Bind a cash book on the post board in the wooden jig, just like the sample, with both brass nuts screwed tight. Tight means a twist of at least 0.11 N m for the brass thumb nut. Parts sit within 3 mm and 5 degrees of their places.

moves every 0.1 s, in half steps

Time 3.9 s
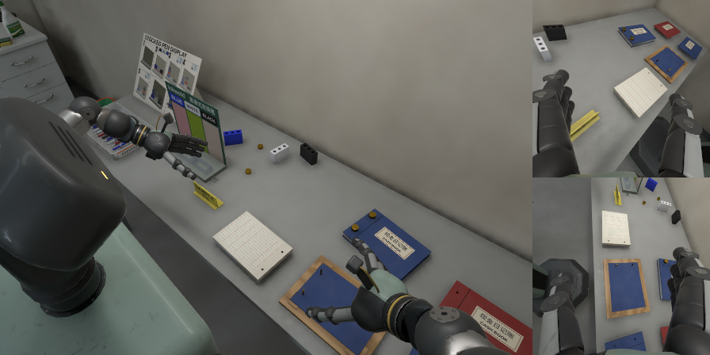C545 R530643326464563568570471565126t500425645i523574647m500574647r477574647e559631211 L444665432585551489500481402126t500576645i523426647m500426647r477426647e338641382

R500498497 L500498497
Rt500498499i500503499m500503499r500503499
Rt500490494i500510495m500510495r500510495 L498498499
Rt500481487i500520489m500520489r500520489
Rt500476482i500522486m500522486r500522486
Rt500480484i500520486m500520486r500520486
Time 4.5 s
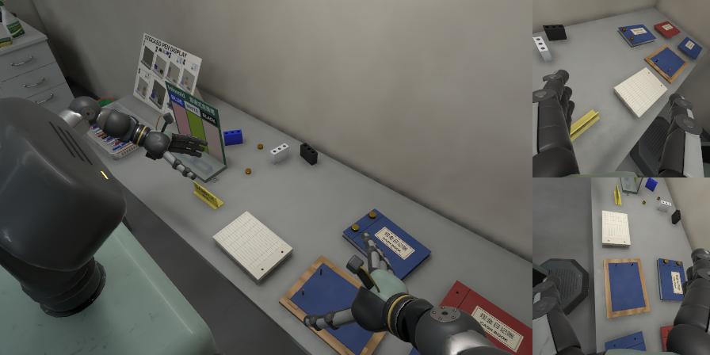C545 R530643326464563568570471565126t500407633i523594636m500594636r477594636e559631211 L444665432585551489500480402126t500576645i523426647m500426647r477426647e338641382

hold
Ri500506495m500506495r500506495
hold
R498500499
R510506506501502496500
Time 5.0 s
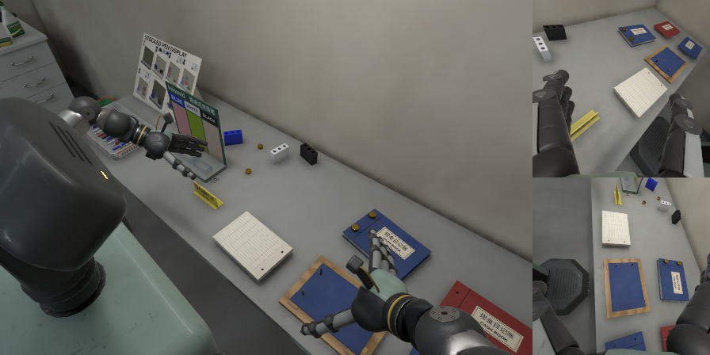C545 R530644326464563568570470565126t500398625i523602629m500602629r477602629e559631211 L444665432585551489500480402126t500576645i523426647m500426647r477426647e338641382

R530518520505506488500
R552530537507510482500
R569538549510512477500
R579544558511514472500
R583546561510514469500
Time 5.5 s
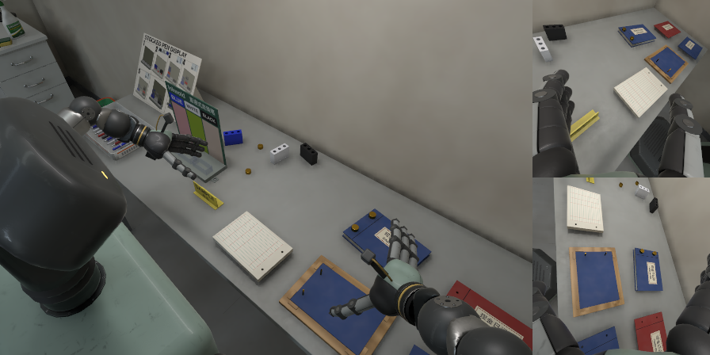C545 R548653339483563575569453555126t500398625i523602629m500602629r477602629e561637217 L444665432585551489500480402126t500576645i523426647m500426647r477426647e338641383

R582546558512516471500
R581546556512516471500
R570540550511514475500
R554530539510510479500
R534518522506508487500
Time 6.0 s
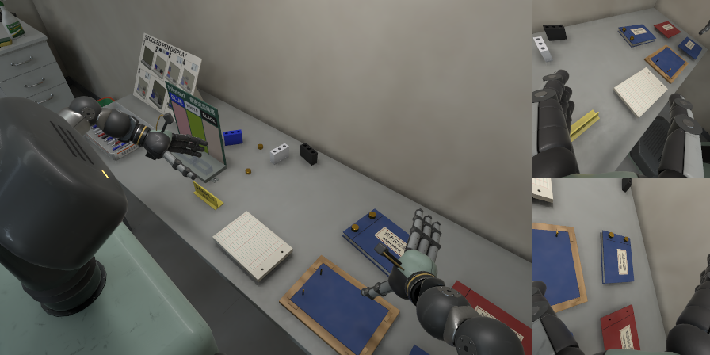C545 R567664352504558581561434543126t500398625i523602629m500602629r477602629e559648225 L444665432585551489500480402126t500576645i523426647m500426647r477426647e338641382

R515506507
hold
hold
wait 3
R498496496
hold
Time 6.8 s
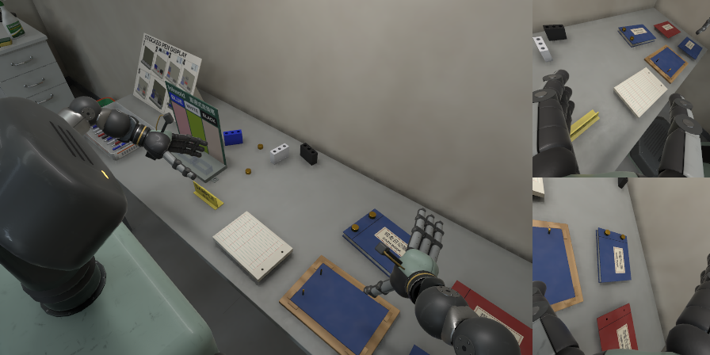C545 R568664353506557582561433542126t500398625i523602629m500602629r477602629e559649225 L444665432585551489500480402126t500576645i523426647m500426647r477426647e338641382

hold
hold
B500501500
B499509500
B499522500
B498535499
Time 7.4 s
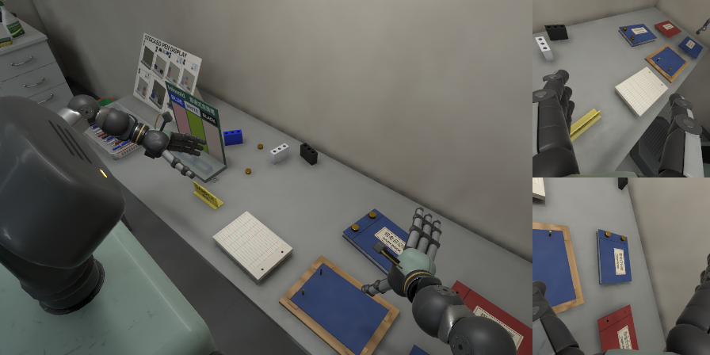C545 R566664354506557582562433542126t500398625i523602629m500602629r477602629e555649228 L442664434585552490500481402126t500576645i523426647m500426647r477426647e335641385

B497547499
B496555500
B497559500
B497558499
B497554499
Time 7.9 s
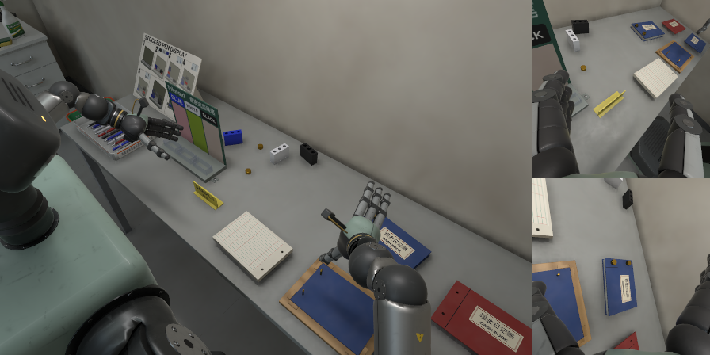C545 R543664375507557582561433542126t500398625i523602629m500602629r477602629e534649247 L420665455585551489499480402126t500576645i523426647m500426647r477426647e314641406

B497545499
B498535500
B499521500
hold
hold
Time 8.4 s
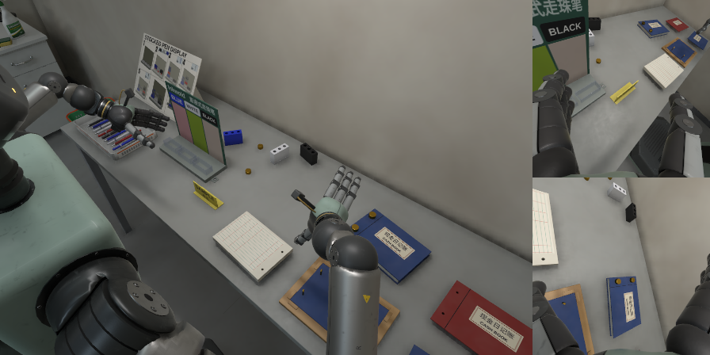C545 R531664387507557582561433542126t500398625i523602629m500602629r477602629e522649258 L408665467585551489499480402126t500576645i523426647m500426647r477426647e302641417

hold
hold
hold
hold
hold
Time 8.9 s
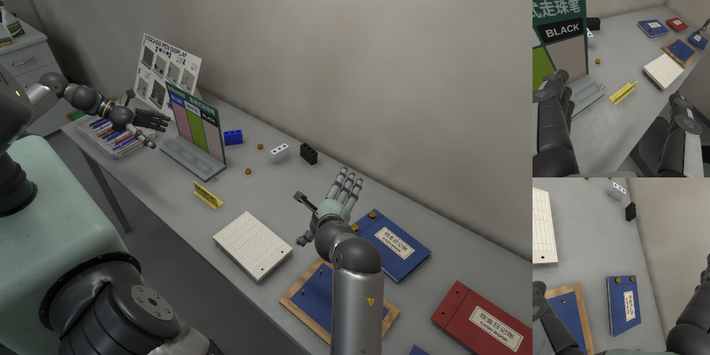C545 R532664386507557582561433542126t500398625i523602629m500602629r477602629e523649258 L409665466585551489499480402126t500576645i523426647m500426647r477426647e303641416

hold
hold
hold
hold
R494500500500498500500
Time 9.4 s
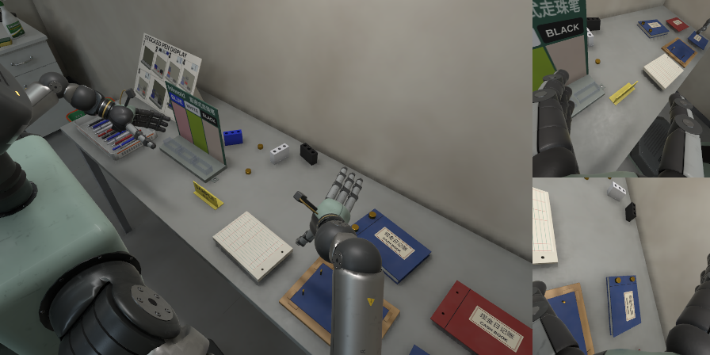C545 R532664386507557582561433542126t500398625i523602629m500602629r477602629e523649258 L409665466585551489499480402126t500576645i523426647m500426647r477426647e303641416

R488500508500492497500
R477502517500486494500
R464504527501480490500e508504528
R452504535500472487500e513502534
R439502540500466484500e515502544
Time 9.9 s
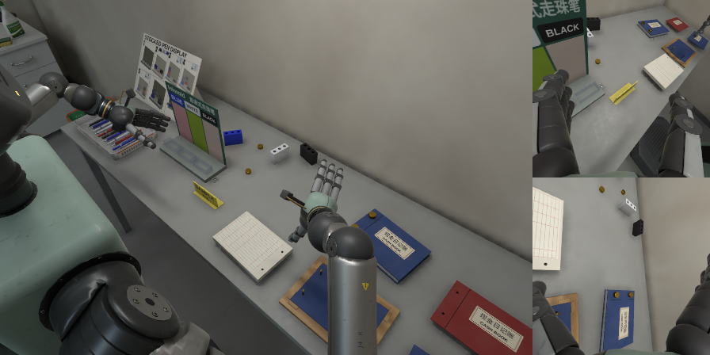C545 R523665393496557582547429552126t500398625i523602629m500602629r477602629e524650264 L409665466585551489499480402126t500576645i523426647m500426647r477426647e303641416

R427504545501460483500e514502554
R416504549503452479500e516498564
R407506550504446474500e517494572
R400506546505442470500e517486578
R390508546506436465500e518478587
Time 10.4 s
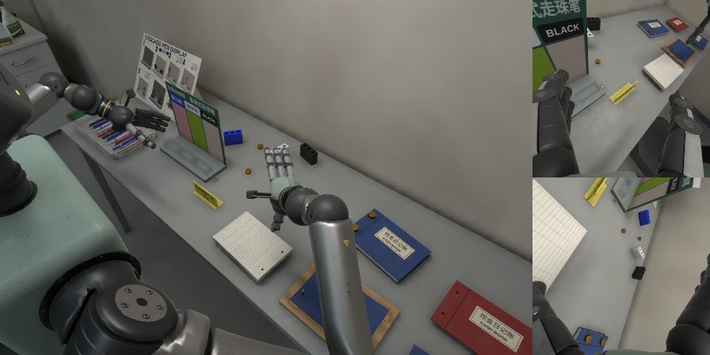C545 R498667407472559575499421562126t500398625i523602629m500602629r477602629e529649282 L409665466585551489499480402126t500576645i523426647m500426647r477426647e303641416

R387510537507434461500e517470591
R389516529507430458500e514460594
R396522517507428458500e510454593
R407528504506426456500e507440593
R419536494505424454500e504432590
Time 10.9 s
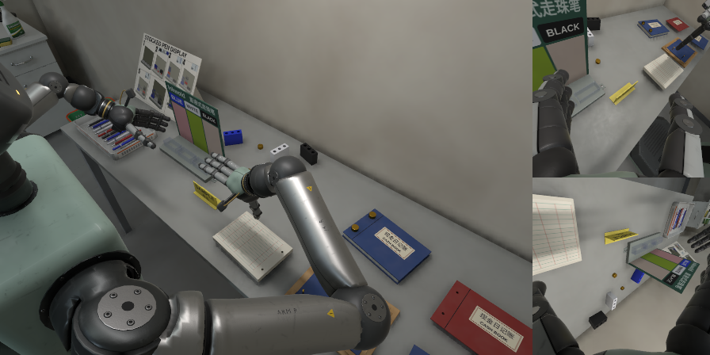C545 R469674413454572553434433534126t500398625i523602629m500602629r477602629e532638307 L409665466585551489499480402126t500576645i523426647m500426647r477426647e303641416

R435540487505426454500e497426587
R453544478502426454500e492424580
R475546474501430453500e487420573
R499546470498434453500e483416567
R518542470495438456500e477416564
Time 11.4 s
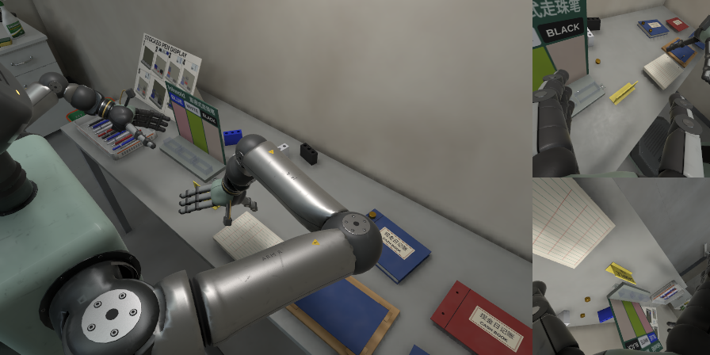C545 R461687407464590524407469478126t500398625i523602629m500602629r477602629e530617327 L409665466585551489499480402126t500576645i523426647m500426647r477426647e303641416

R533538470493444459500e476422556
R545530472491450464500e471426546
R553522472492454467500e469430539
R555516476491462471500e474444530
R554508480491468474500e475450526
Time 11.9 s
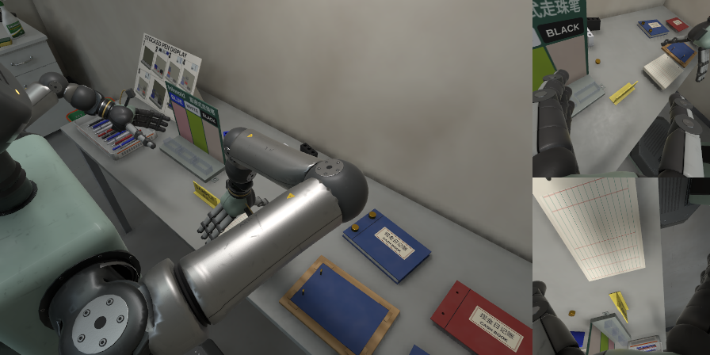C545 R475694400488599506420493441126t500398625i523602629m500602629r477602629e524598338 L409664466585551489499480402126t500576645i523426647m500426647r477426647e303641416

R550504485491476477500e475456523
R540500487493482481500e476462519
R529498491495486488500e485476511
R516498493497492495500e492488506
R508498494
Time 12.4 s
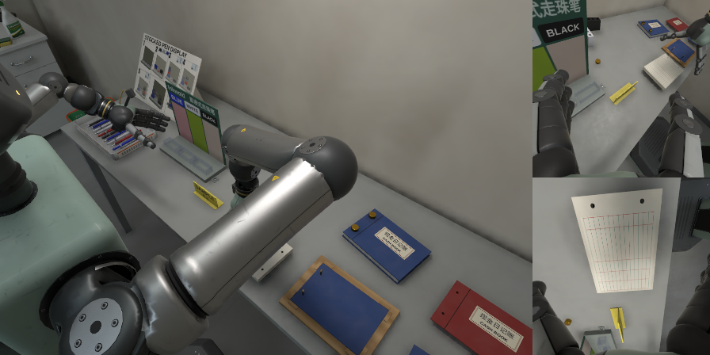C545 R483695398499600500428499431126t500398625i523602629m500602629r477602629e519589342 L409665466585551489499480402126t500576645i523426647m500426647r477426647e303642416

hold
R500498497501500498500
hold
R498502499t500502502i500498501m500498501r500498501
R498524499t500505505i500494504m500494504r500494504
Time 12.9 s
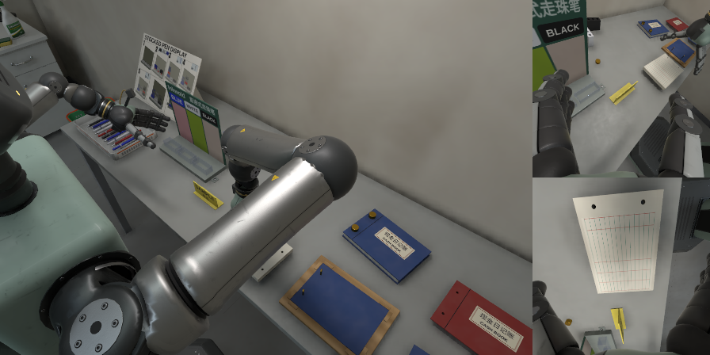C545 R483695398500600500428500431126t500398626i523601630m500601630r477601630e519589342 L409665466585551489499480402126t500576645i523426647m500426647r477426647e303642416

R500550497t500505505
R500562497t500502501i500499500m500499500r500499500
R500558497t500508505i500496502m500496502r500496502
R500536497t500502501i500498501m500498501r500498501
Rt500505504
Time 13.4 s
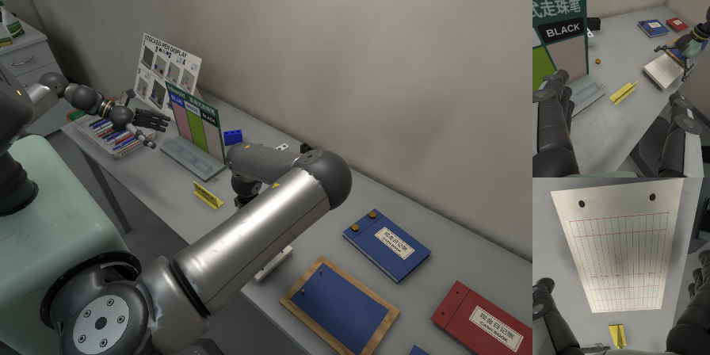C545 R483708398500600500428500431126t500405631i523595633m500595633r477595633e519598345 L409665466585551489499480402126t500576645i523426647m500426647r477426647e303642416

Rt500497499
Rt500499499
R500500497t500499500i500498501m500498501r500498501
R500512500t500504503i500495503m500495503r500495503
R499526504i500495503m500495503r500495503
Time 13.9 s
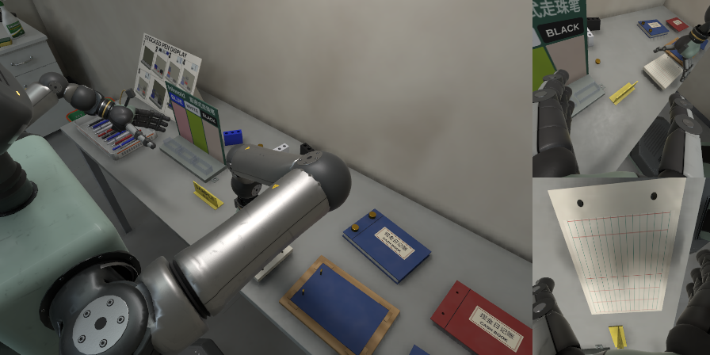C545 R483710398500600500428500431126t500405632i523593634m500593634r477593634e519599345 L409665466585551489499480402126t500576645i523426647m500426647r477426647e303642416

R499532504t500502502i500499501m500499501r500499501
R500530500t500508505i500496502m500496502r500496502
R500518497t500502501i500498501m500498501r500498501
Rt500505503i500496502m500496502r500496502
Rt500498499i500501500m500501500r500501500
Rt500500501i500500501m500500501r500500501
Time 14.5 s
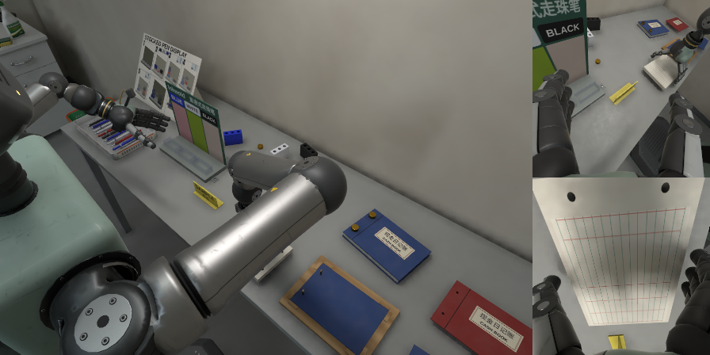C545 R483716399500600500428500431126t500409635i523590637m500590637r477590637e518604346 L409665466585551489499480402126t500576645i523426647m500426647r477426647e303642416

Rt500498499i500501500m500501500r500501500
Rt500502502i500496503m500496503r500496503
Rt500506504i500493505m500493505r500493505
Rt500509506i500490506m500490506r500490506
Rt500511507i500489507m500489507r500489507
Rt500512507i500488506m500488506r500488506
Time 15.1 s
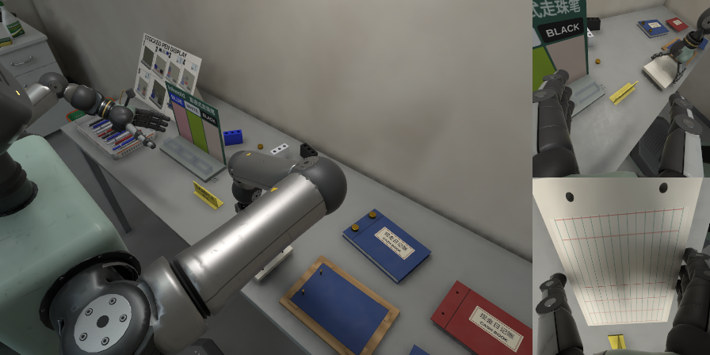C545 R483715399500600500428500431126t500418641i523580643m500580643r477581643e518604346 L409665466585551489499480402126t500576645i523426647m500426647r477426647e303642416

Rt500507504i500499500m500499500r500499500
Rt500505502i500498500m500498500r500498500
Rt500515505i500494502m500494502r500494502
Rt500523507i500487505m500487505r500487505
Rt500521506i500487505m500487505r500487505
Rt500522507i500485506m500485506r500485506
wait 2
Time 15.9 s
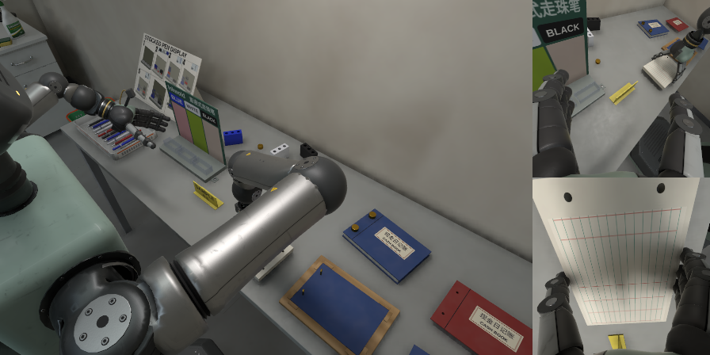C545 R483715399500600500428500431126t500422643i523578644m500578644r477578644e518603346 L409665466585551489499480402126t500576645i523426647m500426647r477426647e303642416

hold
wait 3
R501488498
R503472497501504498500
R512448489501518498500e511466483
R523430480500534500500e520460470
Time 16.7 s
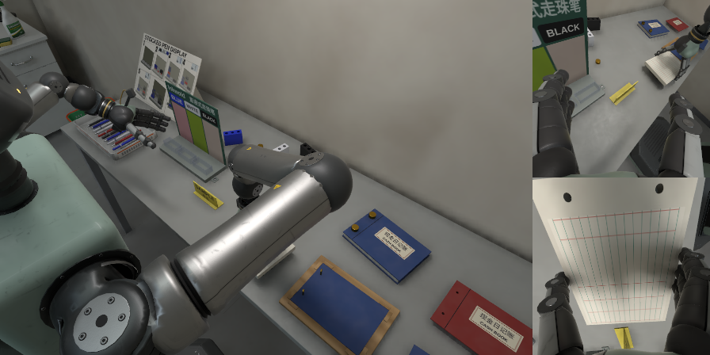C545 R485708398501600500422501438126t500421643i523577645m500577645r477577645e519600344 L409664466585551489499480402126t500576645i523426647m500426647r477426647e303641416

R532446469500550500500e525472461
R540478463500562500500
R544492461500568500500
R544494464500566500500
R545496460500568500500
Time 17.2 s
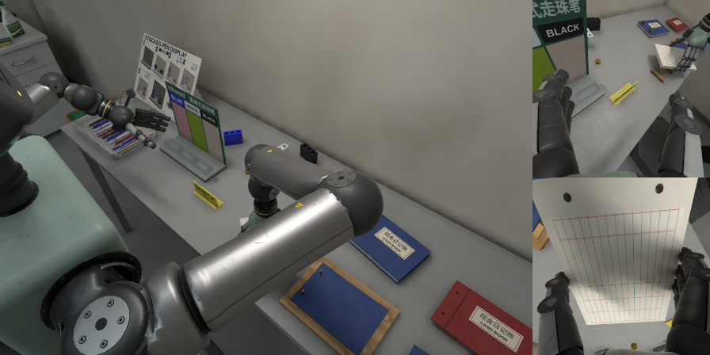C545 R496703388500600500400500492126t500421643i523577645m500577645r477577645e528598332 L409665466585551489499480402126t500576645i523426647m500426647r477426647e303642416

R544494461500568500500
R544494461500568500500e522506456
R542496463500566500500e521504454
R544496461500566500500e518506455
R545496460498568499500
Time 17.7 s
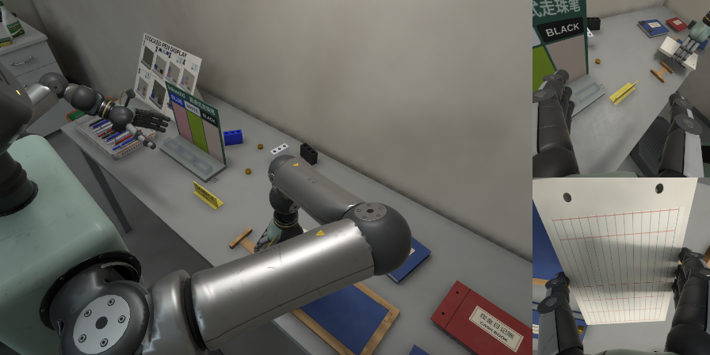C545 R508702378500600500415500553126t500421643i523577645m500577645r477577645e534600318 L409665466585551489499480402126t500576645i523426647m500426647r477426647e303641416

R545492462501568498500
R544494461501568498500
R544494461500568500500
R542496463500566500500
R545496462500568500500e509504452
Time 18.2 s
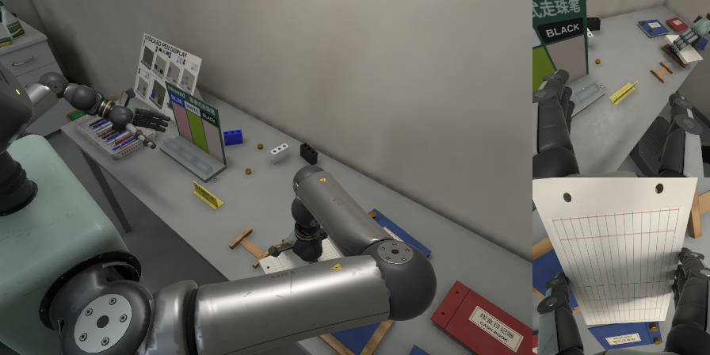C545 R520702369500600500464500593126t500421643i523577645m500577645r477577645e538603304 L409665466585551489499480402126t500576645i523426647m500426647r477426647e303641416

R545494462500568500500e506500456
R545494462500568500500e504504459
R544494461500568500500e503494460
R542494460498568499500e501484464
R542492463500566497500e501490464
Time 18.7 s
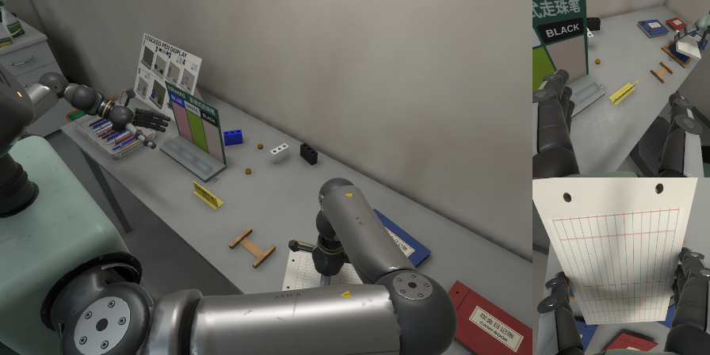C545 R533701359500600500528500596126t500421643i523577645m500577645r477577645e539602292 L409664466585551489499480402126t500576645i523426647m500426647r477426647e303642416

R544496464501566498500e500502463
R542500463500564500500e500506463
R533516470500550500500e501514474
R521530481501534498500e501516490
R509526489500516500500e501512498
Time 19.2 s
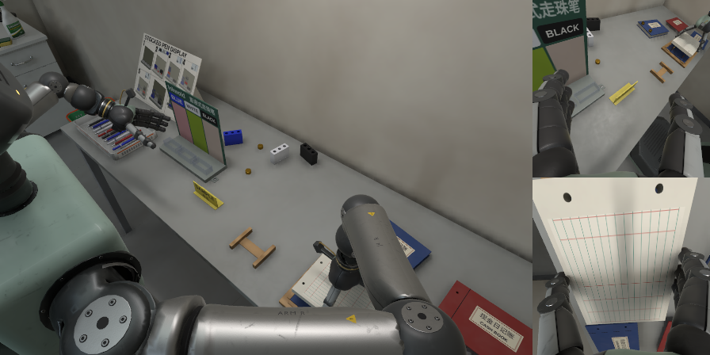C545 R541706351500600500568500574126t500421643i523577645m500577645r477577645e539604284 L409664466585551489499480402126t500576645i523426647m500426647r477426647e303641416

hold
hold
R498496499
R500498497501500498500
R498504496
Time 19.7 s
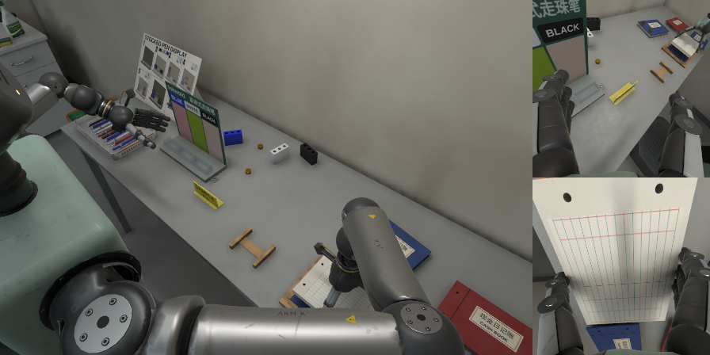C545 R542707351501600500568499573126t500421643i523577645m500577645r477577645e539605284 L409665466585551489499480402126t500576645i523426647m500426647r477426647e303641416

R497508495501500498500
R497504495501500498500
hold
R498496499
hold
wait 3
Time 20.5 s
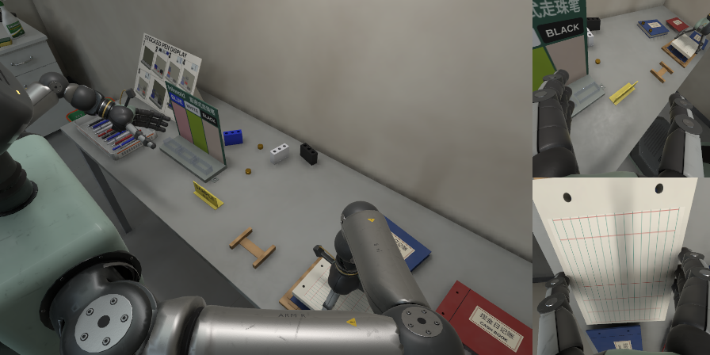C545 R541708351501600501568499573126t500421643i523577645m500577645r477577645e539606283 L409665466585551489499480402126t500576645i523426647m500426647r477426647e303641416

R500498497502500501500
R498504499
R498510499
R498516499
R500520497
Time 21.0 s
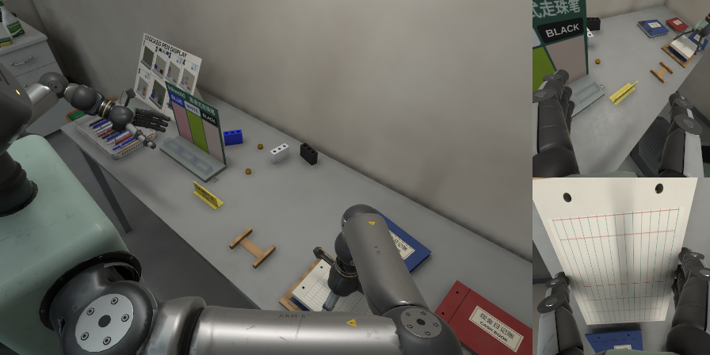C545 R541711351501600501568499573126t500421643i523577645m500577645r477577645e539607283 L409665466585551489499480402126t500576645i523426647m500426647r477426647e303641416

R500524497
R500522497
R500512497
hold
hold
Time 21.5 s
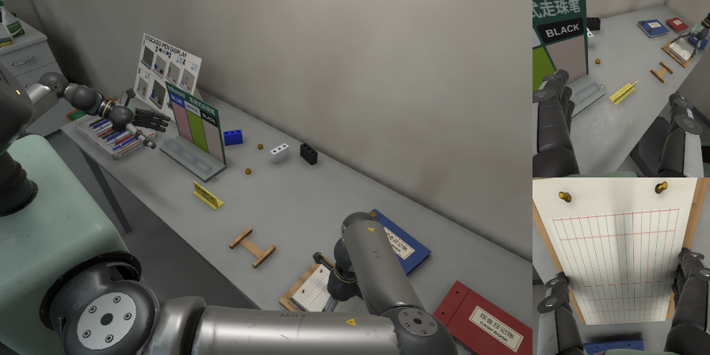C545 R541715351501600501568499573126t500421643i523577645m500577645r477577645e539610284 L409665466585551489499480402126t500576645i523426647m500426647r477426647e303641416

R498500499t500517506i500491503m500491503r500491503
R500502500t500506502i500497501m500497501r500497501
R498500499t500499500i500501500m500501500r500501500
R498498499i500501500m500501500r500501500
Rt500500499i500501500m500501500r500501500
R500494497t500500499i500501499m500501499r500501499
R500478497t500498498i500503498m500503498r500502498
R501460496500500497500t500492495i500506495m500506495r500506495
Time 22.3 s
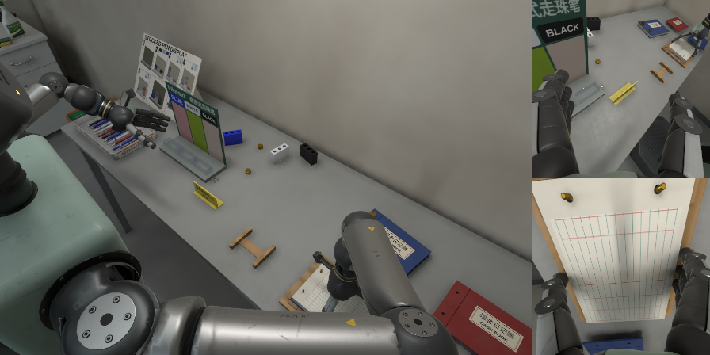C545 R541714351501600501568498573126t500419641i523579643m500580643r477579643e539609284 L409665466585551489499480402126t500576645i523426647m500426647r477426647e303641416

R511442483503500490500t500490494i500510493m500510493r500510493
R526430464507498480500t500489493i500512492m500512492r500513492e493466441
R546440437511498465500t500490492i500512492m500512492r500512492e484474408
R564456416515498455500i500507495m500507495r500507495
R573470405515498455500
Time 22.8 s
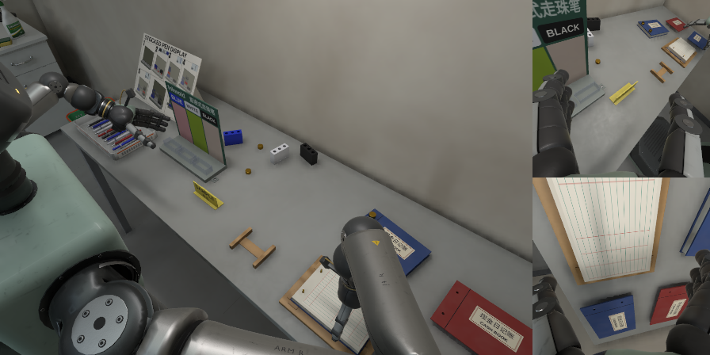C545 R552698339525596510564476573126t500406632i523594634m500594634r477594634e535604263 L409664466585551489499480402126t500576645i523426647m500426647r477426647e303641416

R576480402510498461500
R578490406500498476500
R582502407492498494500i500502499r500502499
R585512410489498517500m500502499
R584518408486498532500
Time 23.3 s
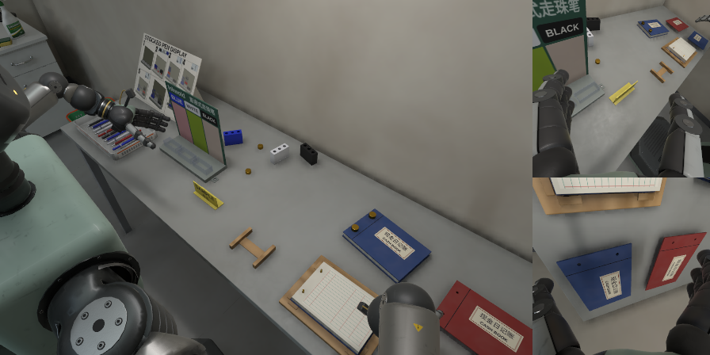C545 R574697313537592509559469575126t500404630i523595633m500594634r477595633e524608240 L409664466585551489499480402126t500576645i523426647m500426647r477426647e303641416

R576520417486498541500
R567518428489498541500e533486557 Le499500502
R556522440492498538500
R543530455494500526500
R523540470495500515500
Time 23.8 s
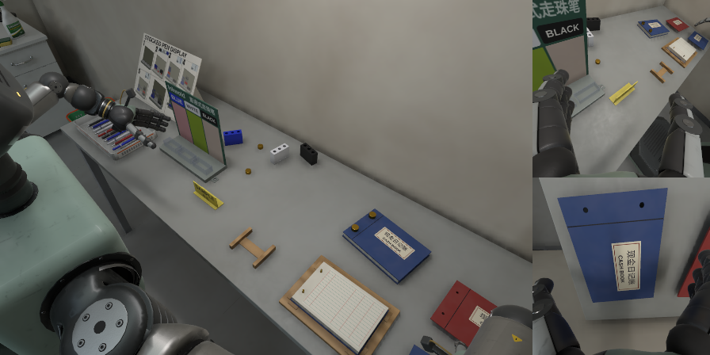C545 R590704295503600501563497578126t500404630i523595633m500595633r477595633e532606254 L409664466585551489499480402126t500576645i523426647m500426647r477426647e302641416

R510526485498500506500
hold
hold
hold
R498498499
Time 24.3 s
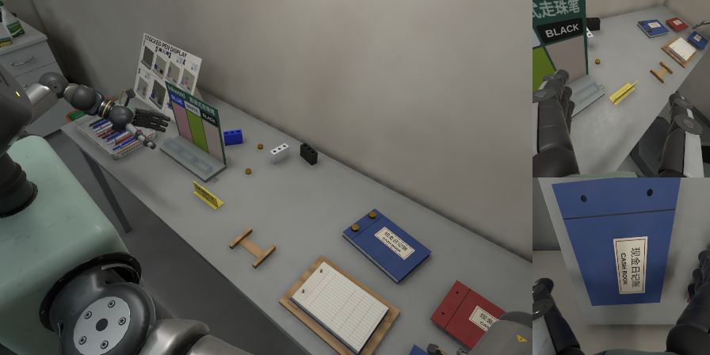C545 R591708293500600500563500578126t500404630i523595633m500595633r477595633e533607257 L409664466585551489499480402126t500576645i523426647m500426647r477426647e302641416

Ri500499501m500499501r500499501
R498510499t500503503i500496502m500496502r500496502
R497526500t500502501i500498501m500498501r500498501
R499536502t500499500i500500499m500500499r500500499
R499538502t500502502i500499501m500499501r500499501
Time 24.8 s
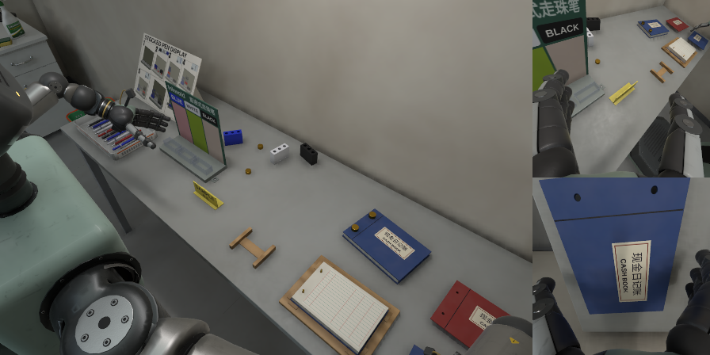C545 R591714294500600500563500578126t500404631i523593634m500593634r477593634e534609258 L409664466585551489499480402126t500576645i523426647m500426647r477426647e302641416

R498536499t500505503i500496502m500496502r500496502
R498532499t500501501i500499501m500499501r500499501
R498522499t500501500
Rt500499500
hold
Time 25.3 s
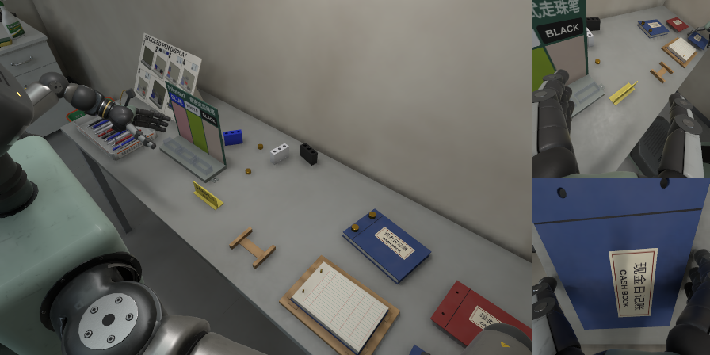C545 R591720294500600500563500578126t500406633i523592635m500592635r477592635e535612261 L409664466585551489499480402126t500576645i523426647m500426647r477426647e302641416

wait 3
Rt500504502i500497502m500497502r500497502
Rt500507505i500493505m500493505r500493505
Rt500510507i500490507m500490507r500490507
Rt500511508i500489508m500489508r500489508
Rt500511507i500488507m500488507r500488507
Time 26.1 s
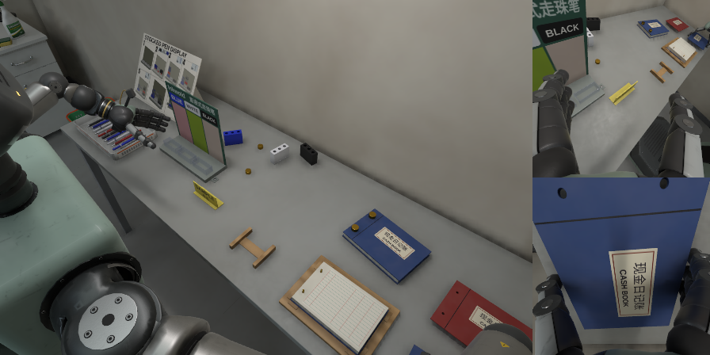C545 R591720294501600500563500578126t500414639i523583641m500583641r477583641e535612260 L409664466585551489499480402126t500576645i523426647m500426647r477426647e302641416

Rt500506504i500497502m500497502r500497502
Rt500505502i500499500m500499500r500499500
Rt500509504i500497501m500497501r500497501
Rt500511505i500495502m500495502r500495502
Ri500494502m500494502r500494502
Rt500511505i500493503m500493503r500493503
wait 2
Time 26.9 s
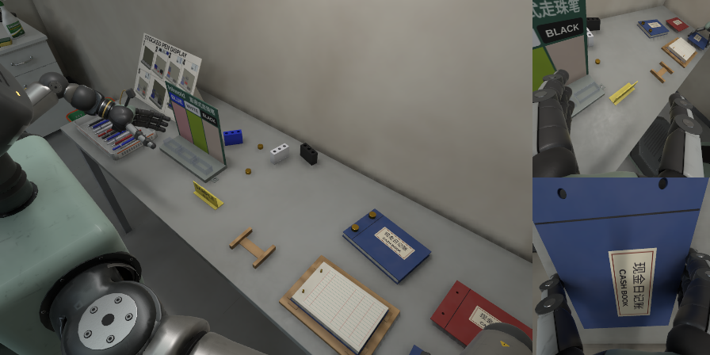C545 R591720294500600500563500578126t500417640i523582642m500582642r477582642e535612261 L409664466585551489499480402126t500576645i523426647m500426647r477426647e302641416

hold
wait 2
R498486499
R496468502
R484440515
R468422531500502500500e491468479
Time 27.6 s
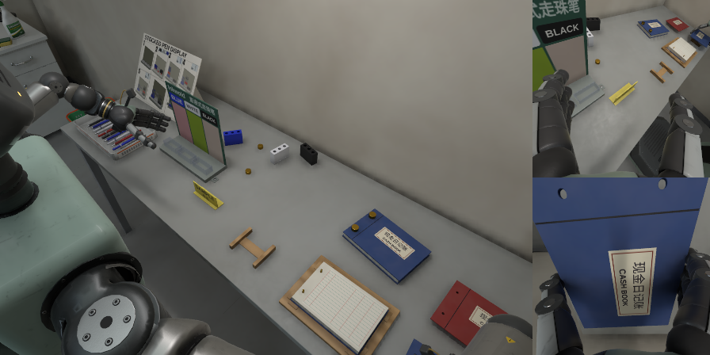C545 R589711296501600500563499578126t500417640i523582642m500582642r477582642e534610258 L409664466585552489499480402126t500576645i523426647m500426647r477426647e302641416

R448436558e495472493
R428464581500502500500e500482506
R419486591500504500500
R421496590
R416498592500504503500
